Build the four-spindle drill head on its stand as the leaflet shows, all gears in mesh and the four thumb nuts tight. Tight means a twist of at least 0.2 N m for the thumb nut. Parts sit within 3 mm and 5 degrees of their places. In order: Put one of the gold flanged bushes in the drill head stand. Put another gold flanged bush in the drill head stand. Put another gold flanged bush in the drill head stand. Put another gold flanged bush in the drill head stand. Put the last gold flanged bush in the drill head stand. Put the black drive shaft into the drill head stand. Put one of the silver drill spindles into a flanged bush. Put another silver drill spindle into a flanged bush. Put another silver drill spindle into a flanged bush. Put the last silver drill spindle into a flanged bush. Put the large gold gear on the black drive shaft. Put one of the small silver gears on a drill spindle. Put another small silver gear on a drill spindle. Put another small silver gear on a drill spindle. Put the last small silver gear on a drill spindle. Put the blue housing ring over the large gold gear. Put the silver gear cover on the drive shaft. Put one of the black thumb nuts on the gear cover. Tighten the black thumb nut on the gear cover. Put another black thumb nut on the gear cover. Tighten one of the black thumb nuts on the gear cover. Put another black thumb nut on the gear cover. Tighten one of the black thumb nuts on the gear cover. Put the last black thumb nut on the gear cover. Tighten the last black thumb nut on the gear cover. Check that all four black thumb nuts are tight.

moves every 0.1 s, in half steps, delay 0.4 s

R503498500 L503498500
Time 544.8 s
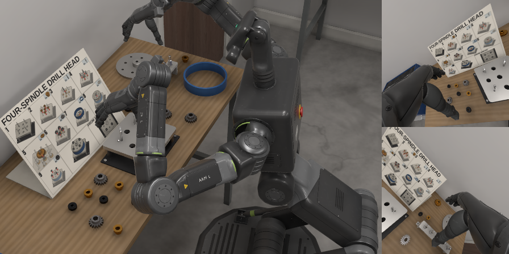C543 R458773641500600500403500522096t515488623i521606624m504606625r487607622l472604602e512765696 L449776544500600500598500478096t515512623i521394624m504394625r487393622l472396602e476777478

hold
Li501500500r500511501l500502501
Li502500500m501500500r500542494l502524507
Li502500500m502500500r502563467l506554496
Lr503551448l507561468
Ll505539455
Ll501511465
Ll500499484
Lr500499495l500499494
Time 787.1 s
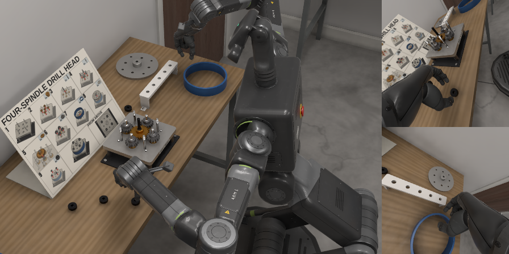C543 R493818682514598486426520564017t515525624i515570625m506543574r490540566l479539559e568779719 L455834530500600500530500405040t515480625i524426626m506426626r490460566l479461559e514789451

R502514509
R500504503
R500500500
hold
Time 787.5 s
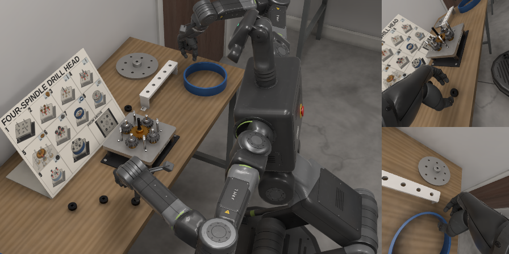C543 R496828692515598485428522566017t515525624i515570625m506543574r490540566l479539559e576788719 L455834530500600500530500405040t515480625i524426626m506426626r490460566l479461559e514789451

hold
hold
R499498498
hold
R497498500
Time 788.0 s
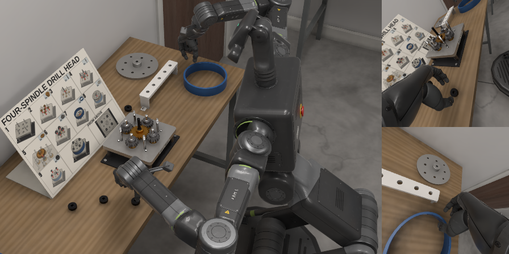C543 R496830694515598485428521566017t515525624i515570625m506543574r490540566l479539559e577789719 L455834530500600500530500405040t515480625i524426626m506426626r490460566l479461559e514789451

hold
hold
hold
Rt500499500i500501500
Rt500492502i501509502m500501510
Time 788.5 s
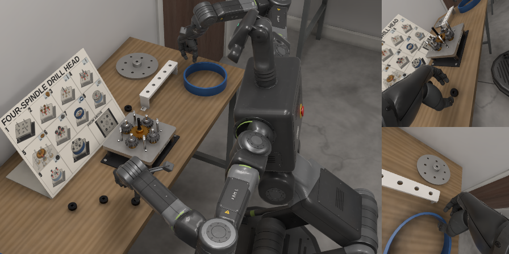C543 R495830693515598485428521566017t515525624i515570625m506543574r490540566l479539559e577788719 L455834530500600500530500405040t515480625i524426626m506426626r490460566l479461559e514789451

Rt500480502i501521502m499509530
Rt500470500i504528500m498536546
Rt500472497i506522498m499558539
Ri507515497m501552520
Rt500492498m502527503
Rm502511499
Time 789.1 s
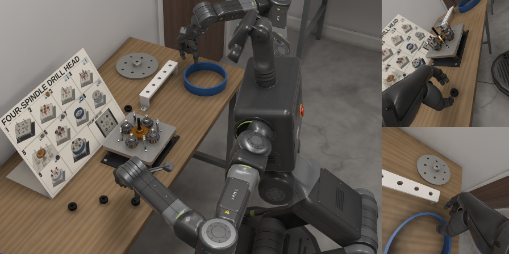C543 R495830693515598485428521566039t515511626i516585628m505546596r490540566l479539559e577788719 L455834530500600500530500405040t515480625i524426626m506426626r490460566l479461559e514789451

hold
hold
R502500499t500501500i500499500m500499500
R502502499t500506501i500497501m500496500r500500499l500501499
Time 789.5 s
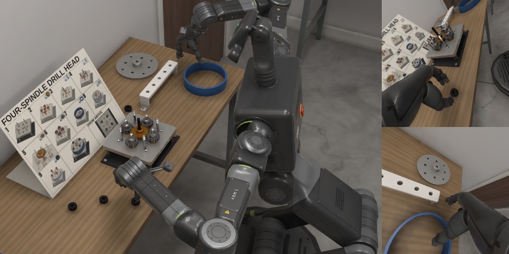C543 R495830693515598485428521566096t515488623i523605625m506603626r490540566l479539559e577788719 L455834530500600500530500405040t515480625i524426626m506426626r490460566l479461559e514789451

R500504500t500501501m500498500r499500500l500501500
R500506500t500505501i501496500m500494500r499500500
R501508502t500507501i501493500r500500501l500500501
R501508502t500509500i500492499m500493500
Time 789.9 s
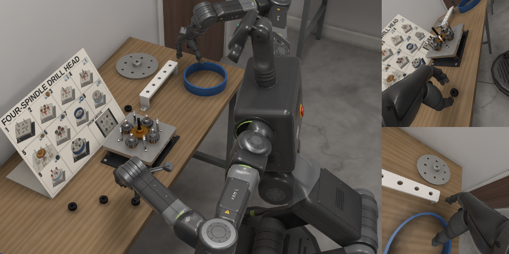C543 R495830693515598485428521566096t515489623i523603625m506605625r490540566l479539559e577788719 L455834530500600500530500405040t515480625i524426626m506426626r490460566l479461559e514789451

R501508502t500511500m500490500
R502508499t500510500i500494499m500488500
R502510499t500511500i500490500m500488500
R500512500t500506500i500488500m500488500
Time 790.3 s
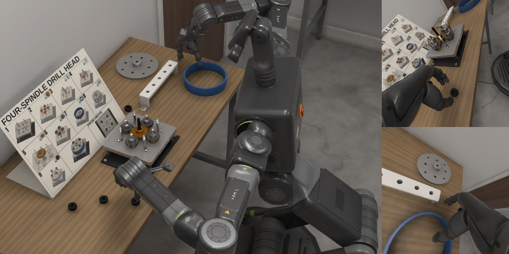C543 R496832694515598485428521566085t515497625i524594627m506599625r490540566l478539560e577789719 L455834530500600500530500405040t515480625i524426626m506426626r490460566l479461559e514789451

R501516502t500509500i500489500m500489500
R501522502t500501500i500500499m500499500r500500499
R500526500t500507500i500499500m500498500r500500498l500500499
R499524498503500500500t500501500i500495500m500495500r500500499l501500500
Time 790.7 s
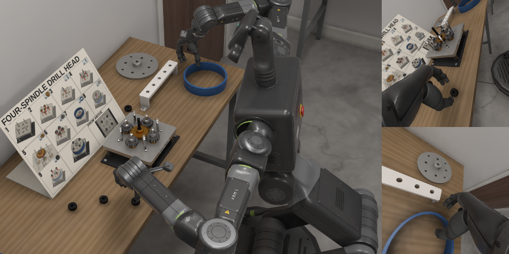C543 R496834693515598485428521566061t515509625i524585626m506585625r490540567l478539560e577789719 L455834530500600500530500405040t515480625i524426626m506426626r490460566l479461559e514789451

R499518498t500507500i500490500m500491500
R499512498t500504500i500495500m500495500r500500501
Rt500505500i500495500m500495500
Rt500504500
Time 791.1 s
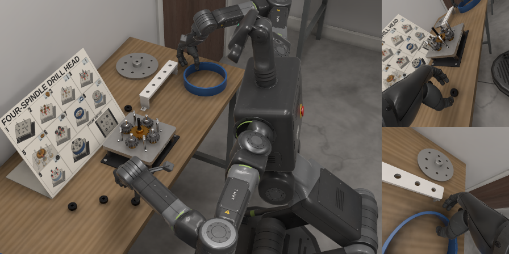C543 R496839694515598485428521566049t515515625i524579625m506579625r490540565l478539559e578790719 L455834530500600500530500405040t515480625i524426626m506426626r490460566l479461559e514789451

Rt500504500
Rt500503499m500498499
Rt500502500i500498500m500498500
Rt500505500i500495500m500495500
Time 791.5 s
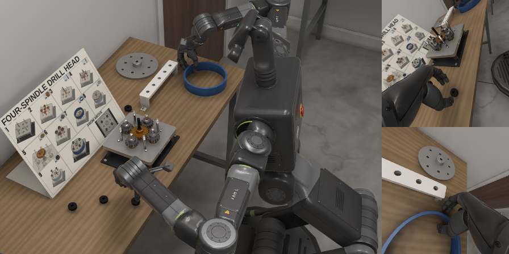C543 R496841693515598486428521566036t515520625i524571625m506571625r490540566l479539560e577790719 L455834530500600500530500405040t515480625i524426626m506426626r490460566l479461559e514789451

hold
Rt500505500i500495500m500495500
Rt500505500i500495500m500495500
Rt499505500i500495500m500495500
Rt499504500i500495500m500495500
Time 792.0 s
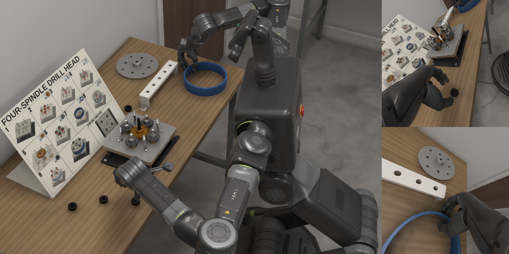C543 R496841694515598486428521567028t515524624i524567625m506567625r490540566l479539560e578790719 L455834530500600500530500405040t515480625i524426626m506426626r490460566l479461559e514789451

Rt500505500i500495500m500495500
Rt500505500i500495500m500495500
Rt500505500i500494500m500495500
Rt500505500i500500499m500500499
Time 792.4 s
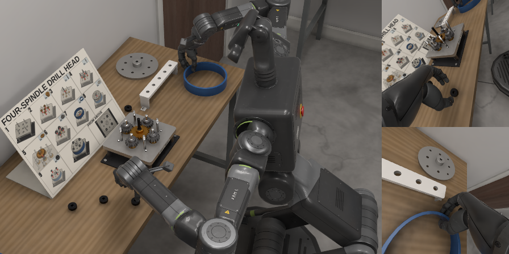C543 R496841694515598486428520567015t515531625i524561625m506561625r490540566l479539560e578790719 L455834530500600500530500405040t515480625i524426626m506426626r490460566l479461559e514789451

Rt500502499i500497499m500498499
Rt502516494i498491497m499492496r500500498l500500499
Rt504529486i496484493m499485492r500500497l500500497
Rt505536480i495480490m498481489
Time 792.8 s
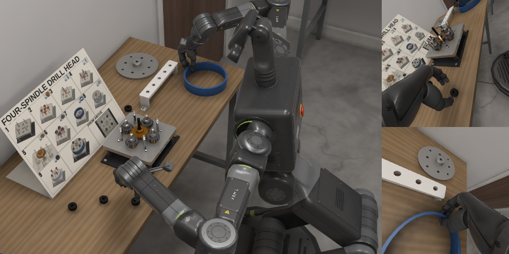C543 R495841694515598486428520567004t515536625i524556626m506556626r490540566l479539560e578790719 L455834530500600500530500405040t515480625i524426626m506426626r490460566l479461559e514789451

Rr500500497l500500497
Rt505536480i496481491r500500497
Rm497482490l501500498
Ri495482492r500500497l501501498
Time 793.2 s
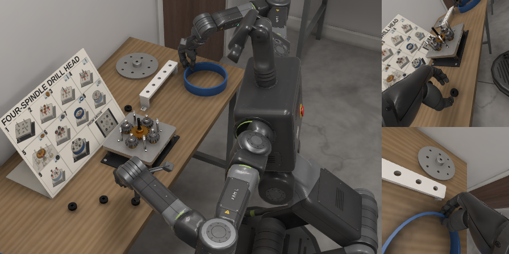C543 R495841694515598486428520567001t515538624i523554626m507554625r490540564l479539558e577790719 L455834530500600500530500405040t515480625i524426626m506426626r490460566l479461559e514789451

hold
Rr500501497l500500498
Ri495481491l500500498
hold
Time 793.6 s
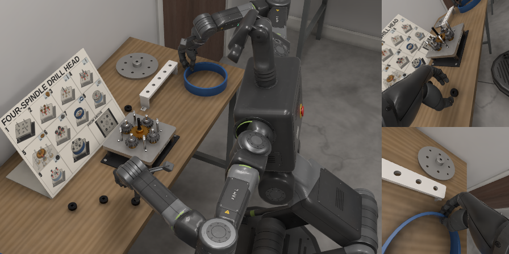C543 R496841694515598487428520567000t516539624i525553625m507554625r490540561l479539555e578790719 L455834530500600500530500405040t515480625i524426626m506426626r490460566l479461559e514789451

Rm499483490r500501498
Rl500501499
R503496500
R503494500r499501499
R500490500
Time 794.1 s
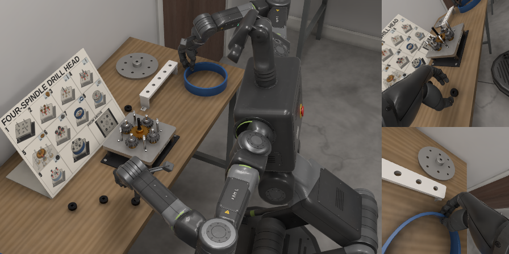C543 R495841694515598487428520567000t515539624i524554625m506554625r490541557l479540552e578790719 L455834530500600500530500405040t515480625i524426626m506426626r490460566l479461559e514789451

R500486500
R500482500
R500482497
R500480497
R499484498499500498500
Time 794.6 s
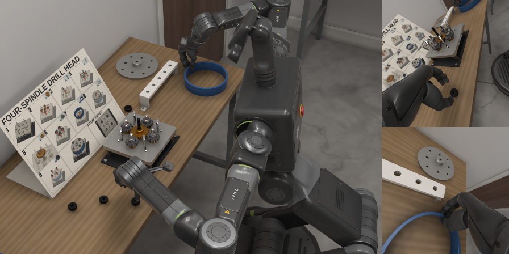C543 R496840694515598487428520567000t515538624i524554626m505553625r490542556l479541551e578790719 L455834530500600500530500405040t515480625i524426626m506426626r490460566l479461559e514789451

R500488500
R500490500
hold
hold
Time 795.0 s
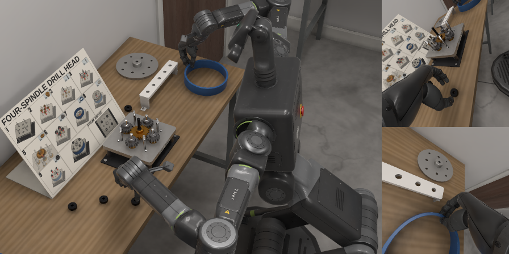C543 R496837693515598487428520567000t515538624i524553625m505554625r490542556l478541551e578790719 L455834530500600500530500405040t515480625i524426626m506426626r490460566l479461559e514789451

hold
hold
hold
R500496500497500497500
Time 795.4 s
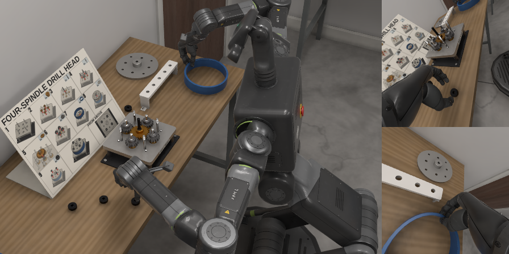C543 R496836693515598487428520567000t515538624i524553625m505554625r490542556l478541551e577790719 L455834530500600500530500405040t515480625i524426626m506426626r490460566l479461559e514789451

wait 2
Rt504537480m500484491r500501500l500501500
hold
R500496500496500498500
R500496500495500497500
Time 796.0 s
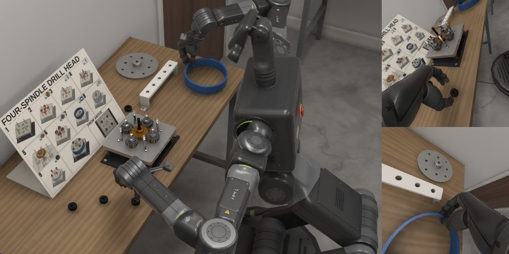C543 R496836693516598486428521567000t515538624i524553625m505554625r490542556l478541551e577789719 L455834530500600500530500405040t515480625i524426626m506426626r490460566l479461559e514789451

R500494500495500494500
R500494500495500494500
R498494501495502494500
R500494500495502494500
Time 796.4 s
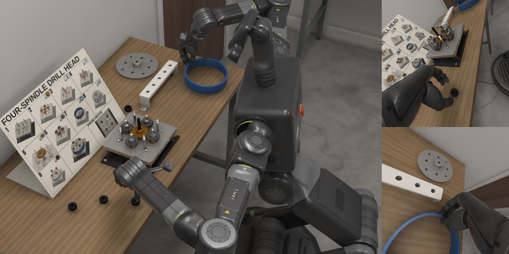C543 R496836694516598485428522566000t514538624i524553625m504554625r490543556l478542551e577789719 L455834530500600500530500405040t515480625i524426626m506426626r490460566l479461559e514789451

R500496500496500495500
R500496500
hold
hold
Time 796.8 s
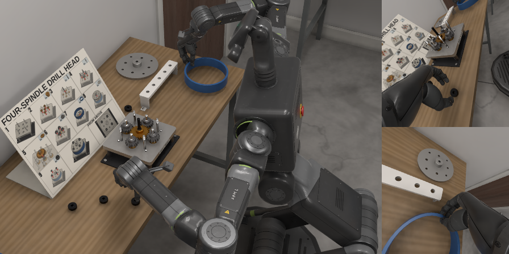C543 R496835694519596482430526566000t514538624i524553625m504554625r490543556l478542551e576789719 L455834530500600500530500405040t515480625i524426626m506426626r490460566l479461559e514789451

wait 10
R500490500
R500480500
R499468498497500497500
R497458497496500498500
R496448495
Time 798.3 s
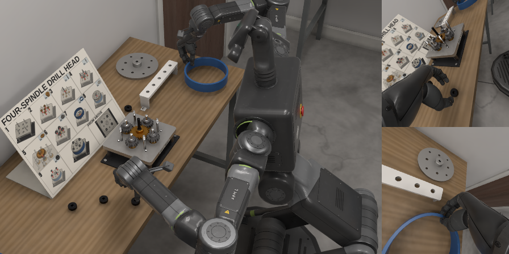C543 R496835694520596481430527566000t514538624i524553625m504554625r490543556l478542551e576788719 L455834530500600500530500405040t515480625i524426626m506426626r490460566l479461559e514789451

R496444493t504537479i495481490
R490442485497500497500
R485446476
R481452466499502498500
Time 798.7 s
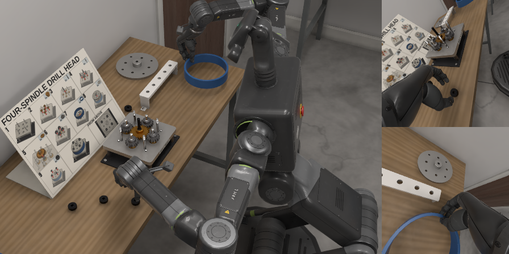C543 R495830693520596480430528565000t514538624i524553625m504554625r490543556l478542551e575787719 L455834530500600500530500405040t515480625i524426626m506426626r490460566l479461559e514789451

R479458460499504498500
R479460457
R478460459499502498500e459456493
R479458460499502498500
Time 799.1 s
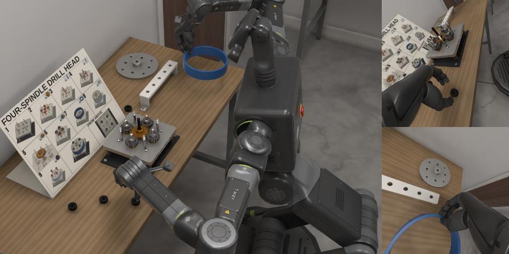C543 R493819690521596479430529565000t514537624i525552625m504554625r490543556l478542551e570783719 L455834530500600500530500405040t515480625i524426626m506426626r490460566l479461559e514789451

R479460460
R479460457499502498500
R479460457
R478462456497504500500
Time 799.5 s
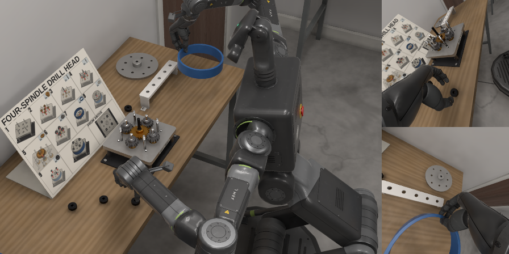C543 R489811682520596479431529567000t514537624i525551625m504554625r490543556l478542551e561775718 L455834530500600500530500405040t515480625i524426626m506426626r490460566l479461559e514789451

R479466455
R476474454499502498500
R472480455499502498500e457462474
R469488455499504498500
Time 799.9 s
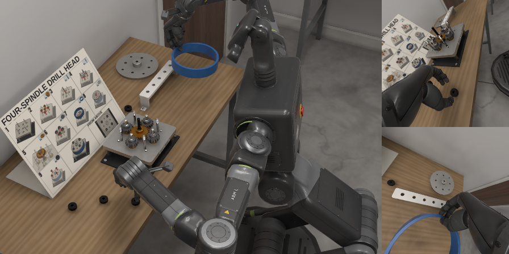C543 R484803673520596479432529568000t514537624i525551625m504554625r490543556l478542551e552767715 L455834530500600500530500405040t515480625i524426626m506426626r490460566l479461559e514789451

R469492452
R470494450499504498500
R470494450t506538479i494482490
R469496452497504500500
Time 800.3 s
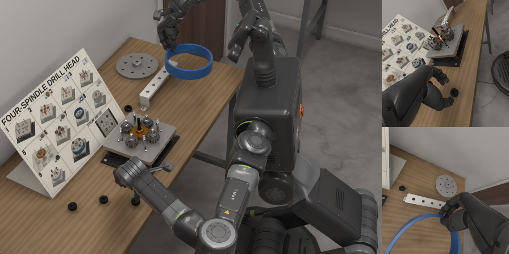C543 R478798664520596478434529569000t513537624i525551625m504554625r490543556l478542551e543759711 L455834530500600500530500405040t515480625i524426626m506426626r490460566l479461559e514789451

R469496452
R472496453499502498500e459478462
R472496453499504498500
R469494452
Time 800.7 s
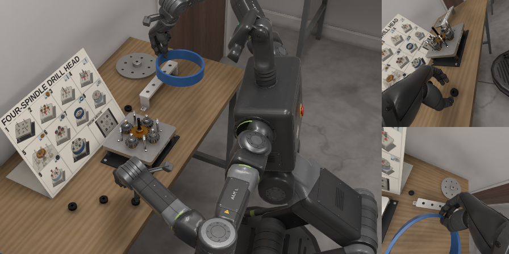C543 R471797653519596478436529571000t513537624i524551625m504554625r490543556l478542551e532754704 L455834530500600500530500405040t515480625i524426626m506426626r490460566l479461559e514789451

R468494454497502500500
R468494454497504500500
R471494454
R472494453500504500500
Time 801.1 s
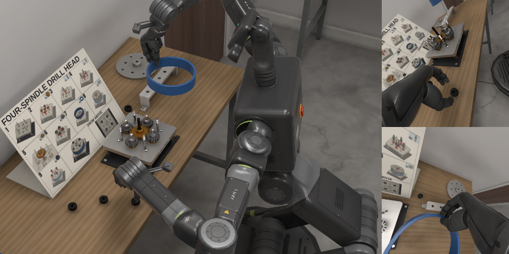C543 R465797643519596477437529572000t513537624i523552625m504554625r490543556l478542551e523750696 L455834530500600500530500405040t515480625i524426626m506426626r490460566l479461559e514789451

R472496453
R471496451497502500500e468490451
R472494450497504500500
R474492451
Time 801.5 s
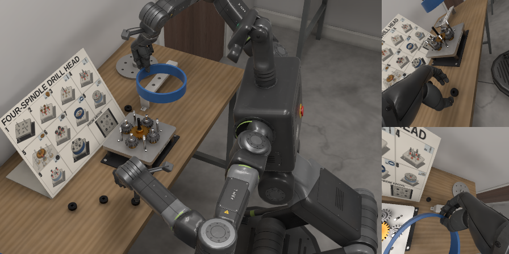C543 R457797633518595476439530573000t513537624i523552625m504554625r490543556l478542551e515748687 L455834530500600500530500405040t515480625i524426626m506426626r490460566l479461559e514789451

R472494453
R472498453
R475502453497502500500
R478510453
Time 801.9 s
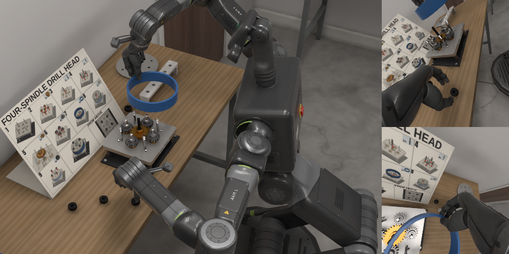C543 R451797622518596476441529575000t513537624i523552625m504554625r490543556l478542551e508746677 L455834530500600500530500405040t515480625i524426626m506426626r490460566l479461559e514789451

R480520459
R488534471
R497544487
R502544499t507539478i496481491
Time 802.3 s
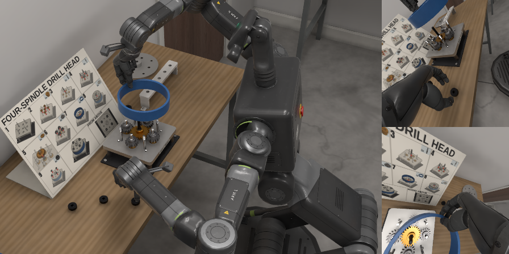C543 R445797611517596476441529576000t513537624i523552625m504554625r490543556l478542551e501746666 L455834530500600500530500405040t515480625i524426626m506426626r490460566l479461559e514789451

R504538505
R504526505
R504518502
R501508502
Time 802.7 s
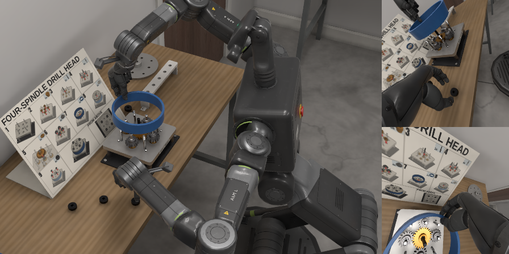C543 R441804605517596476442529576000t513537624i523552625m504554625r490543556l478542551e497750661 L455834530500600500530500405040t515480625i524426626m506426626r490460566l479461559e514789451

hold
hold
hold
hold
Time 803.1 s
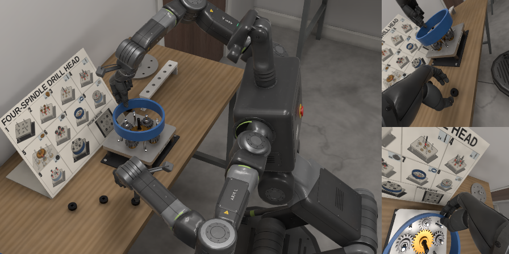C543 R442811605517596476442529576000t514538624i522552625m504554625r490543556l478542551e496753662 L455834530500600500530500405040t515480625i524426626m506426626r490460566l479461559e514789451

R504494502
R505494503
hold
hold
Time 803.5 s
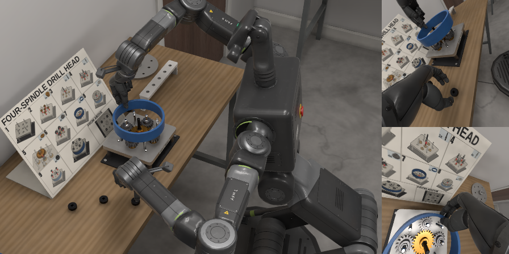C543 R441812605517596476442529576000t514538624i522552625m504554625r490543556l478542551e495753662 L455834530500600500530500405040t515480625i524426626m506426626r490460566l479461559e514789451

hold
hold
hold
hold
hold
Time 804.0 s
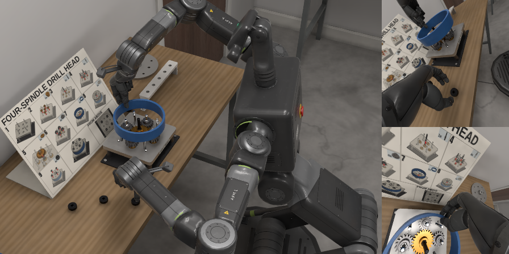C543 R442812605517596476442529576000t514538624i522552625m504554625r490543556l478542551e496753662 L455834530500600500530500405040t515480625i524426626m506426626r490460566l479461559e514789451

hold
R504498502499500498500
R504502502499502498500
R504506502499504496500
R501506502499506496500
R501506502
R503506503
R504506502497502497500
R504506502
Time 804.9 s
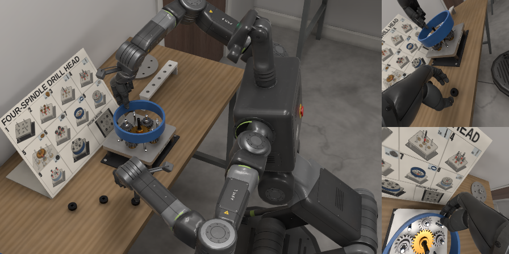C543 R442813605518595476443530577000t514538624i522552625m504554625r490543556l478542551e495753662 L455834530500600500530500405040t515480625i524426626m506426626r490460566l479461559e514789451

R501506502499502498500
R501506502497502500500
R503506503
R503506503
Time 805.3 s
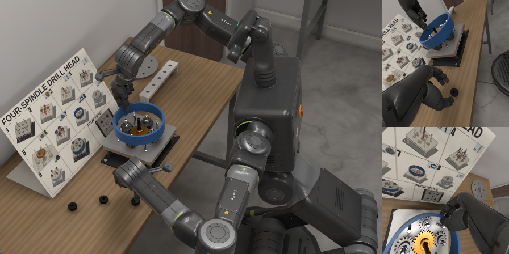C543 R442815605518595475445531578000t514538624i522552625m504554625r490543556l478542551e495754662 L455834530500600500530500405040t515480625i524426626m506426626r490460566l479461559e514789451

R503504503
R501506502e499496493
R501506502t506539478i497481490e500496494
R503504500e497504497
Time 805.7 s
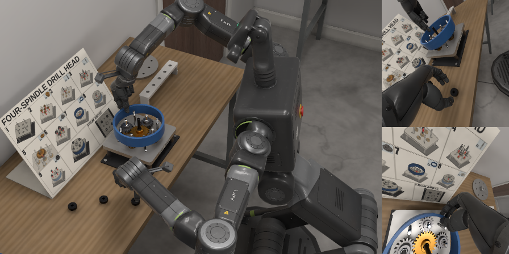C543 R442818605518595475446531578000t514538624i522552625m504554625r490543556l478542551e494756662 L455834530500600500530500405040t515480625i524426626m506426626r490460566l479461559e514789451

R504504502
R503504503
R503506503
R504506502
